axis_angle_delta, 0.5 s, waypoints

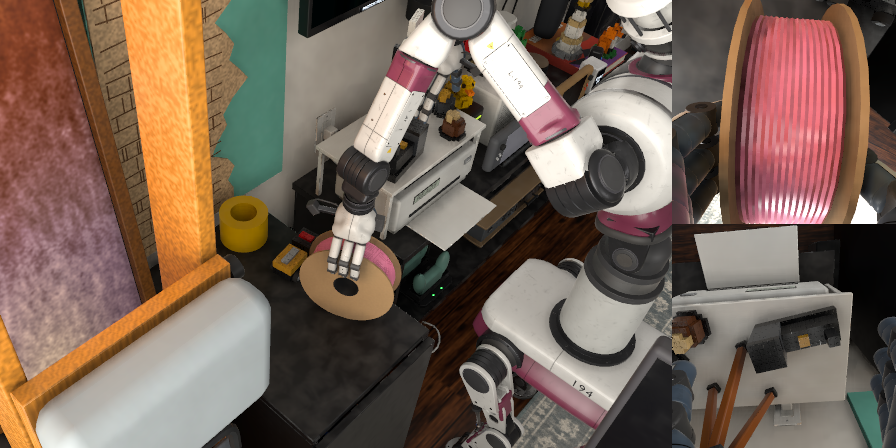R 527 61 325, 0 0 -100, 0 100 0, 126, tips 0 -75 145, 23 74 147, 0 74 147, -23 74 147. L 440 419 155, 1 0 -100, 41 -91 0, 60, tips 0 41 145, 23 -36 147, 0 -36 147, -23 -36 147. Camera -121 1204 1206, 43 -56 -71, -74 -67 8

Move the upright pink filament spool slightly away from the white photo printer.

right position: 0.0 0.0 0.0
left position: -0.5 0.2 1.9; rotation: 0.00 0.07 -1.00 2.0; gripper: 4.3; thumb: 0.0 -3.2 -0.8; index: 0.0 1.9 -0.4; middle: 0.0 1.9 -0.4; ring: 0.0 1.9 -0.4
